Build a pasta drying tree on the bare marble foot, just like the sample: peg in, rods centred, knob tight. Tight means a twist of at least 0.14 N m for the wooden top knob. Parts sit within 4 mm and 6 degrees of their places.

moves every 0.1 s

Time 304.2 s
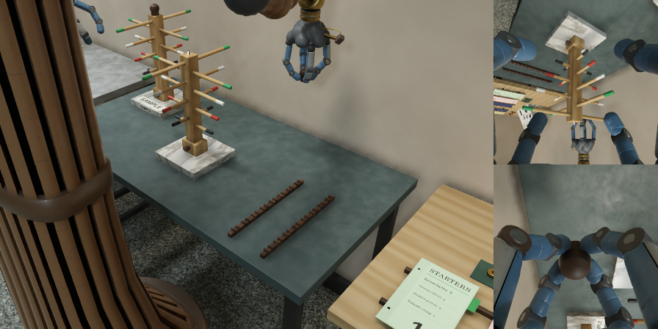C536 R548653588500600500400500495025t500478677i521500677m500523677r476500677e500565497 L372629598554584493449539577119t500570679i570500679m500430679r431500679e269536528

hold
R498497499t499507496m498492496r510500495
R496495499500499500500
R492491498500497500500
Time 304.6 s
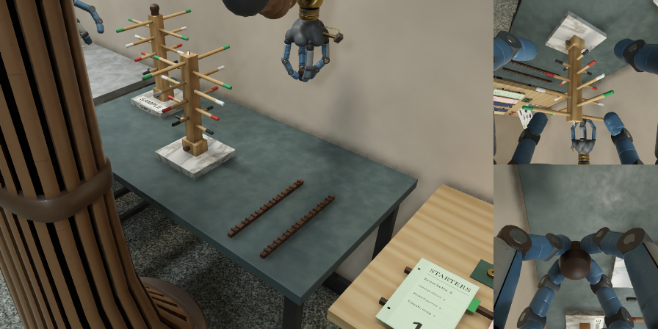C536 R547651588500600500400500494025t500479676i521500677m499523677r476500677e500565496 L372629598554584493449539577119t500570679i570500679m500430679r431500679e269536528

R487487498500495500500
R482483498500493500500
R479481499500492500500
R475479499500491500500
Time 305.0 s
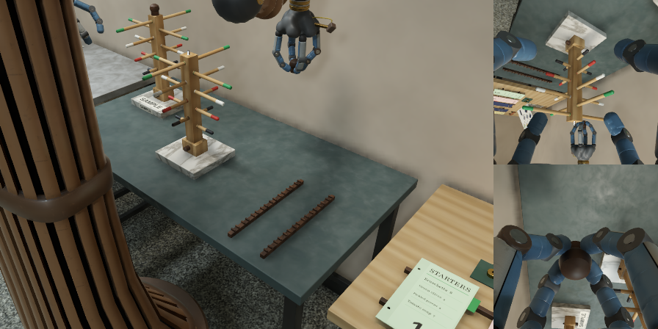C536 R538644588501600501401501483025t500479676i521500677m499523677r476500677e495568493 L372629598554584493449539577119t500570679i570500679m500430679r431500679e269536528

R472477498499490501500
R469478497499489501500 L501499499
R469478497500488500500
R468479497500488500500
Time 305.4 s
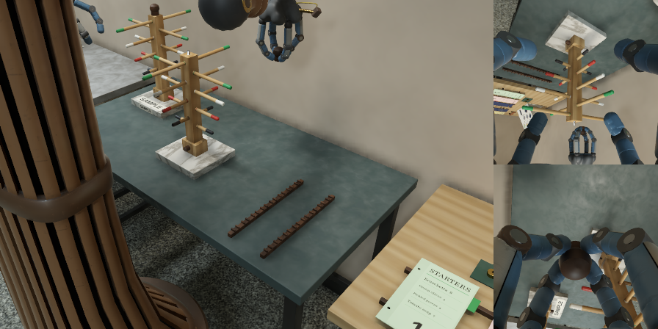C536 R525634588501600501406501466025t500479676i521500677m499523677r476500677e489571490 L372629598554584493449539577119t500570679i570500679m500430679r431500679e269537528

R468480497499488501500
R467481498499487501500
R468482498500487501500
R468483498500487501500
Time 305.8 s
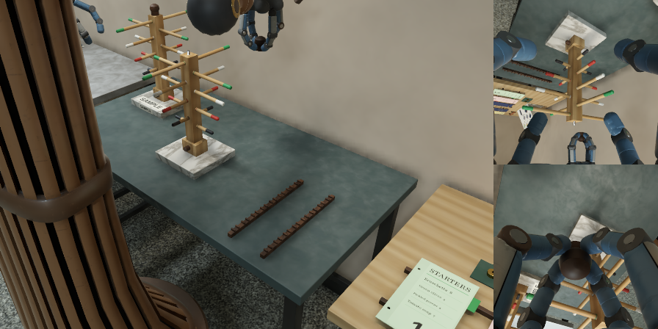C536 R510626588500600501414501449025t500479676i521500677m499523677r476500677e483573488 L372629598554584493449539577119t500570679i570500679m500430679r431500679e269537528

R468485497499487500500
R466487496499486500500
R465489497500486501500
R465491497500486501500
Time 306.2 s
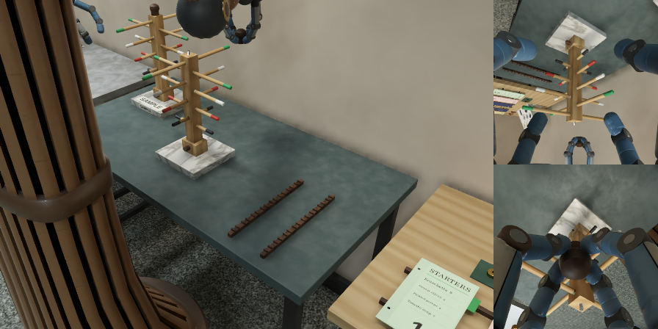C536 R495621587500600501427500432025t500479676i521500677m499523677r476500677e478574487 L372629598554584493449539577119t500570679i570500679m500430679r431500679e269537528

R465493497500486501500
R466494498500487500500
R465495499500487500500
R466498498499486501500
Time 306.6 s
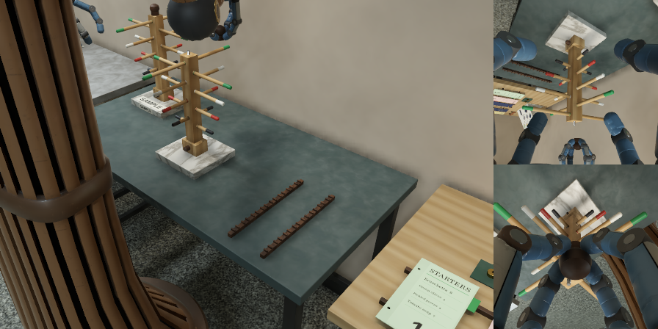C536 R479619587500600500443500418025t500479676i521500677m499523677r476500677e473575486 L372629598554584493449539577119t500570679i570500679m500430679r431500679e269537528

R467500497500486501500
R469502496500486500500t499506497m500492496
R470504496500486500500
R474506497500488501500 L500499498
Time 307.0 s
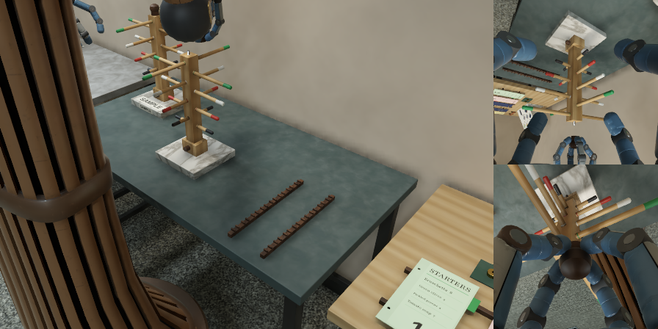C536 R466620586500600500461500408025t500479676i521500677m500523677r477500677e469576486 L372629598554584493449539577119t500570679i570500679m500430679r431500679e269537528

R477508497500490501500
R482508498500492501500
R486507499501493500500
R491505499501496500500
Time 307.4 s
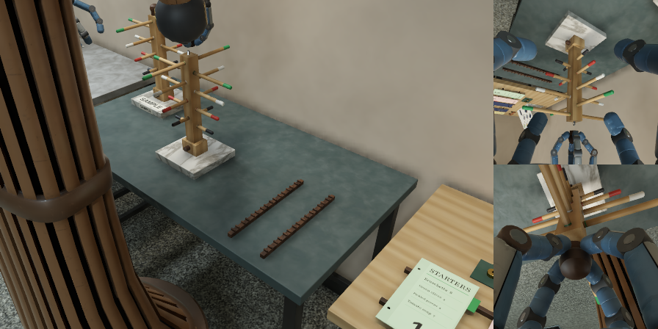C536 R458624586500600500473500404025t500479676i521500677m500523677r477500677e467576485 L372629598554584493449539577119t500570679i570500679m500430679r431500679e269537528

R494504498500498500500
R498503498
R500502499t499507497i491499495r510501495
hold
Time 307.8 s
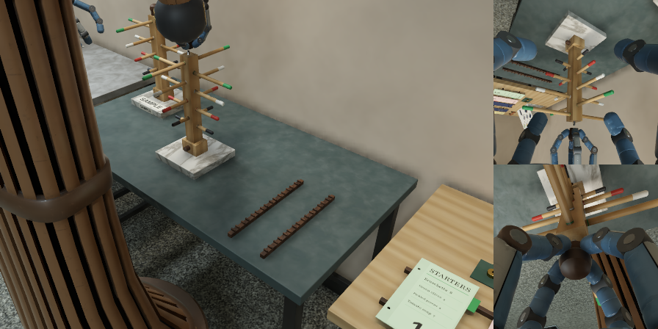C536 R457625587500600500474500404025t500479677i521500677m500523677r477500677e466576485 L372629598554584493449539577119t500570679i570500679m500430679r431500679e269537528

R501500498
hold
Rt499506497i491499496r511500495
Rt499506497
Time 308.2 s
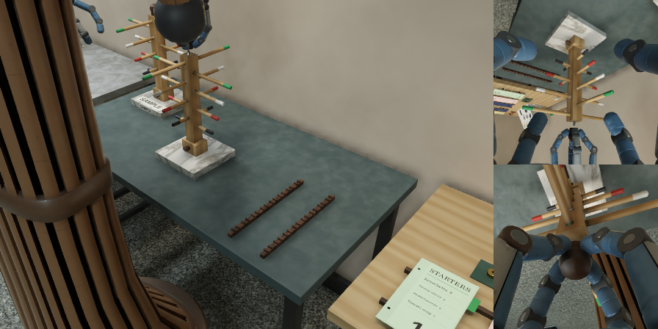C536 R457625587500600500474500404025t500479677i521500677m500523677r477500677e466576485 L372629598554584493449539577119t500570679i570500679m500430679r431500679e269537528

Rt499506497
Rt499507496
Rt499507496i491500495
Rt499507496
Rt499506496
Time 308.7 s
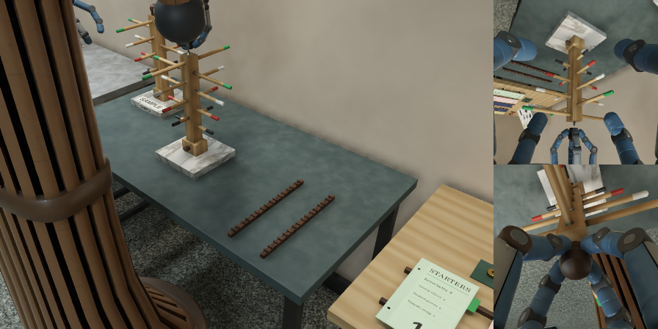C536 R457625587500600500473500404024t500479676i521500677m500523677r477500677e466576485 L372629598554584493449539577119t500570679i570500679m500430679r431500679e269537528

Rt499506497
Rt499506497
Rt499506497
Rt499507497
Rt499507497
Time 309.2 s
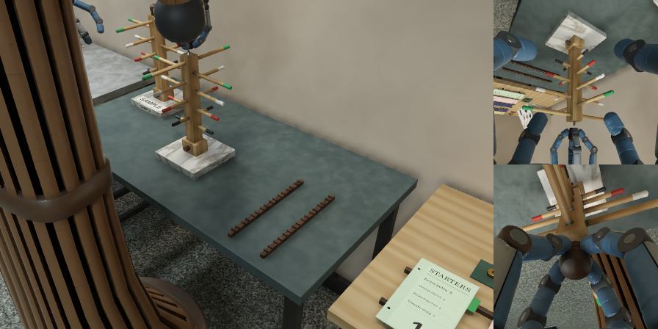C536 R457625586500600500473500404025t500479676i521500676m500523677r477500677e466576485 L372629598554584493449539577119t500570679i570500679m500430679r431500679e269537528

R500501498t499507497
R500501499t499506496
R500501499t499506496
R500501499t499506496
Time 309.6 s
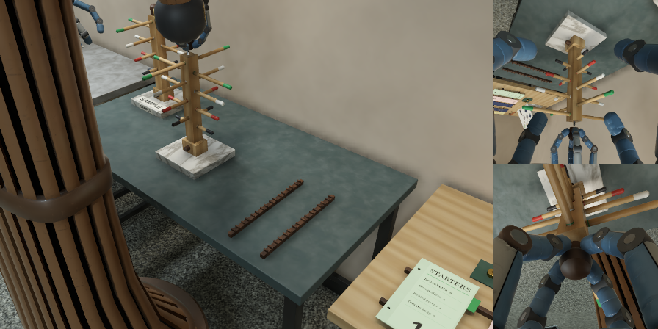C536 R457626587500600500473500404025t500479676i521500676m500523677r477500677e466576485 L372629598554584493449539577119t500570679i570500679m500430679r431500679e269537528

R500501499t499506497i492500496m499492496
R500501499t499506497r511499495
R500501499t499506497
R500501498t499507497
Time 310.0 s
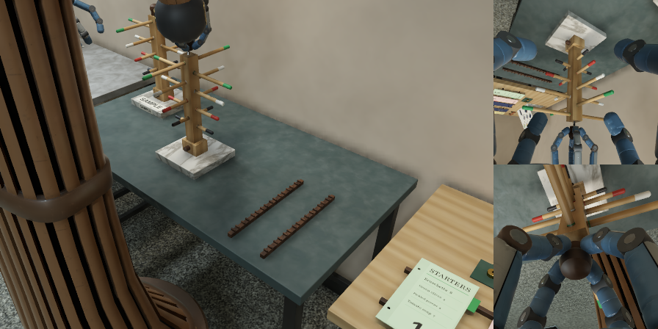C536 R457627587500600500473500404025t500479676i521500676m500523677r477500677e466576485 L372629598554584493449539577119t500570679i570500679m500430679r431500679e269537528

R501501498t499507497
R501501498t499507497
R500501498t499507496
R500501498t499507496
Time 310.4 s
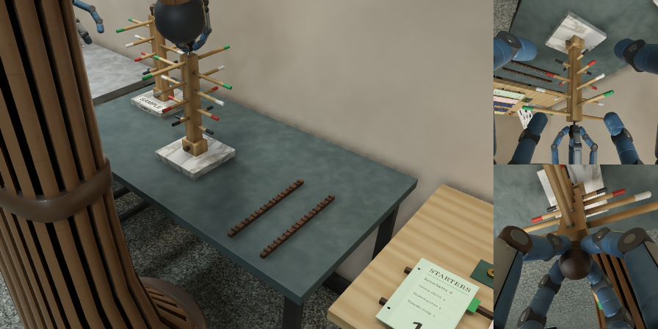C536 R457627587500600500473500404025t500479677i521500676m500523677r477500677e466576485 L372629598554584493449539577119t500570679i570500679m500430679r431500679e269537528

Rt499507496m499492496
R501500498t499506496
R501501498t499506496r511500494
R501501498t499506497
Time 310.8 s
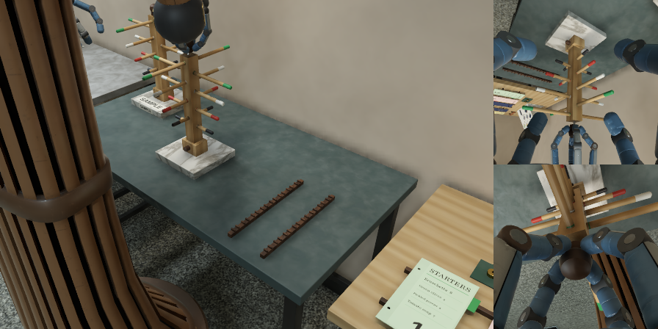C536 R457628587500600500473500404025t500479676i521501676m500523677r477500677e466576485 L372629598554584493449539577119t500570679i570500679m500430679r431500679e269537528

R501501498t499506497
Rt499506497r511500495
Rt499507497
R501500498t499507497
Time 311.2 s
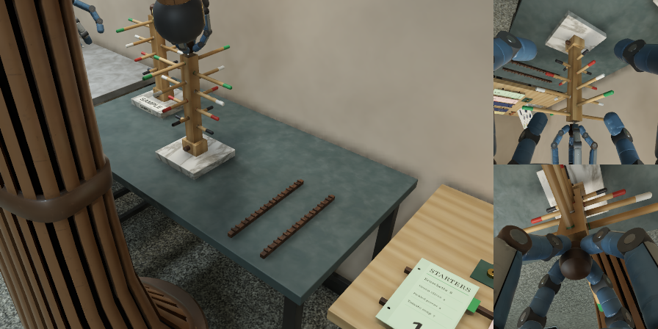C536 R457628587500600500473500404025t500479676i521501676m500523677r477500677e466576484 L372629598554584493449539577119t500570679i570500679m500430679r431500679e269537528

Rt499506497
Rt499506496
Rt499506496
Rt499506497
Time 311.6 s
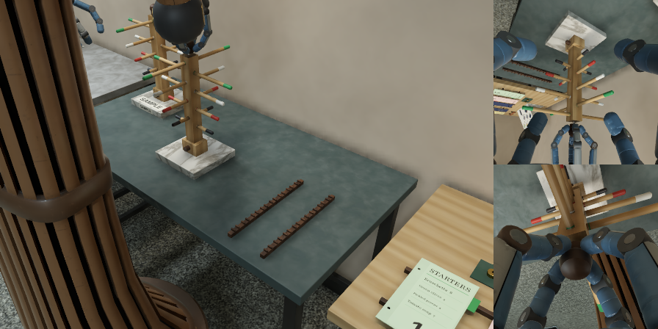C536 R457628587500600500473500404025t500479676i521501676m500523677r477500677e466576484 L372629598554584493449539577119t500570679i570500679m500430679r431500679e269537528

Rt499506497
R500500499t499506497
R499501499t499507497
Rt499506497
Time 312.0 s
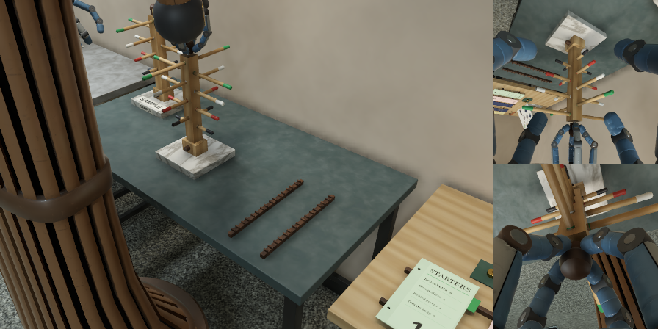C536 R457629587500600500474500404025t500479676i521501676m500523677r477500677e466576485 L372629598554584493449539577119t500570679i570500679m500430679r431500679e269537528

Rt499506497
R501500498t499506496
Rt499506496
R500500498t499506496
Rt499506497
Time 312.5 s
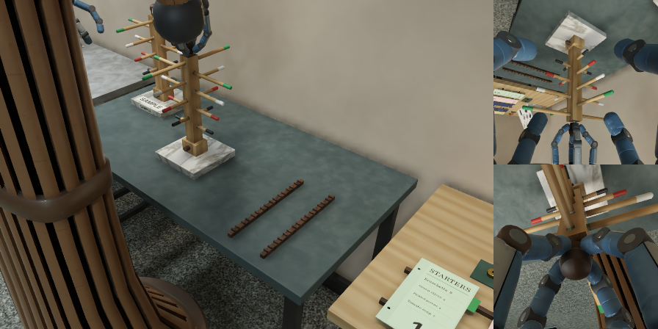C536 R457629587500600500473500404025t500479676i521500676m500523677r477500677e466576484 L372629598554584493449539577119t500570679i570500679m500430679r431500679e269537528

Rt499506497
Rt499506497
Rt499506497
R501500499t499506497
R501500499500506500500t499506497
R500500498500516500500t499506497
R500501498501525500500t499506497
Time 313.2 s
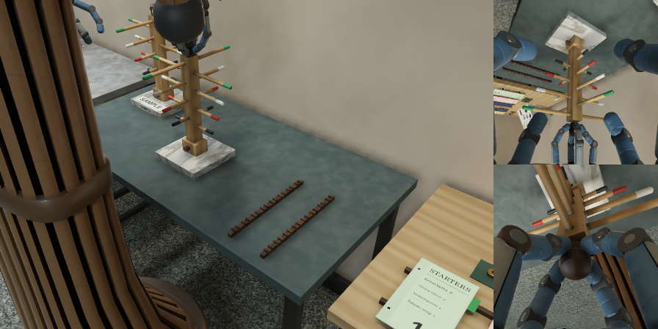C536 R457630587500600500463500407025t500479676i521500676m500523677r477500677e465576485 L372629598554584493449539577119t500570679i570500679m500430679r431500679e269537528

R500501498501530500500t499506497
R500500498500531500500t499507497
R501500499500532500500t499507497
R501500499500532500500t499507497
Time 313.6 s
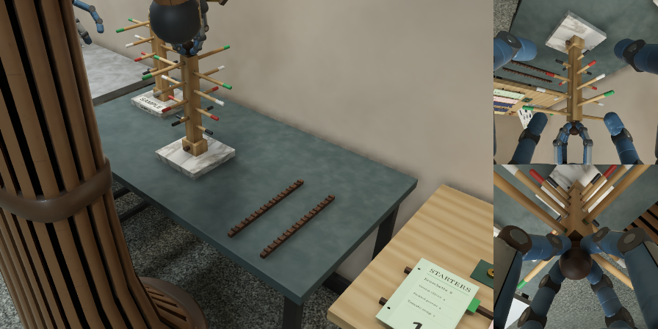C536 R457630587500600500425500434024t500479676i521500677m500523677r477501677e464576484 L372629598554584494449539577119t500570679i570500679m500430679r431500679e269537528

R501501499500532500500t499506497
R500500498500532500500t499506496m498492496
R500500498500532500500t499506496
R501501499500532500500t499506497
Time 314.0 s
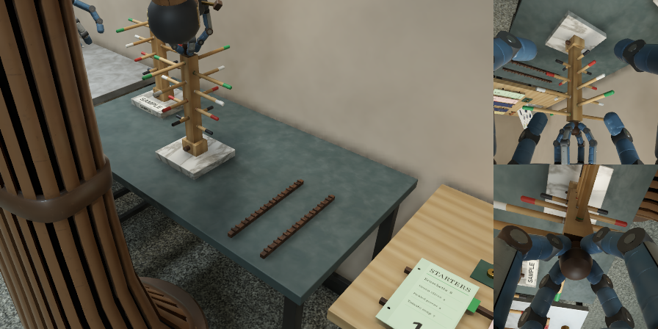C536 R457630587500600500402500478024t500479676i521500677m500523677r477501677e463576484 L372629598554584493449539577119t500570679i570500679m500430679r431500679e269537528

R501500499500532500500t499506497
R500500499500532500500
R500500499500532500500t499506497
R501500498500533500500t499506497r511499495
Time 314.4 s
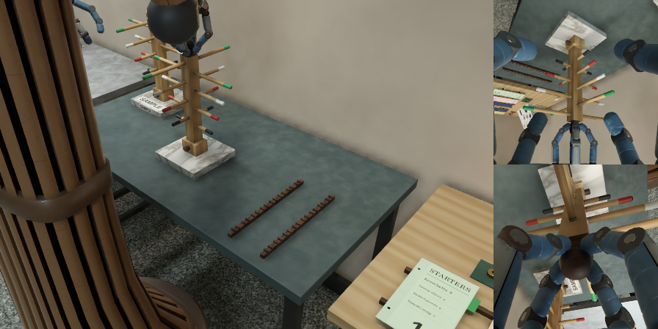C536 R457630587500600500404500527024t500479676i521500677m500523677r477501677e463576484 L372629598554584493449539577119t500570679i570500679m500430679r431500679e269537528

R501500498500533500500t499506497i492501496
R500500499500532500500t499506497
R500501499500532500500t499506497m498492497
R501500498500532500500t499506497
